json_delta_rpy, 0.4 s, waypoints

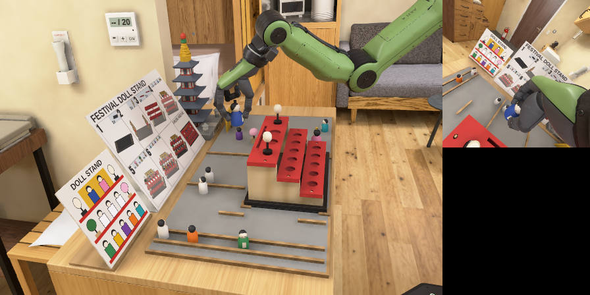R 633 -359 231, -7 1 -100, 81 -58 -6, 26, tips 15 26 124, 24 67 126, 6 67 125, -10 41 59. Base. Camera 1063 441 592, -39 -81 -45, -88 46 -7

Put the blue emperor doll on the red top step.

{"arm": {"position": {"x": -0.1, "y": 1.1, "z": 0.7}, "grip": 0.12, "thumb": {"thumb_x": 0.5, "thumb_y": 6.2, "thumb_z": -1.0}, "index": {"index_x": -0.7, "index_y": -3.9, "index_z": -0.9}, "middle": {"middle_x": 0.0, "middle_y": -2.2, "middle_z": -0.7}, "ring": {"ring_x": 0.0, "ring_y": 0.0, "ring_z": 0.4}}, "base": {"forward": 0.1, "left": 0.0, "turn_left": -8.3}}
